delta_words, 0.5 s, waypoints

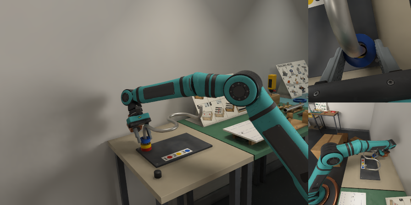R -84 435 999, 25 86 -45, -87 0 -49, 50. Camera 501, -2 25 97, 100 9 0

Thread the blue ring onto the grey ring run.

R right 1 down 6 tipnear 2 tipright 1 close 3
